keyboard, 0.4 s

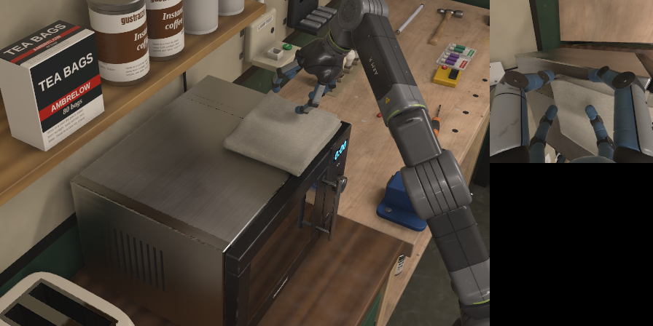R 137 747 1209, -43 86 26, 17 36 -92, 78, tips 0 -47 146, 46 0 146, 0 47 146, -47 0 146. Camera 1093, 2 62 78, 100 -3 0

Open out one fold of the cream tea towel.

> d1 f8 s3 x10 thumb 0 5 0 index -5 0 0 middle 0 -6 0 ring 6 0 0
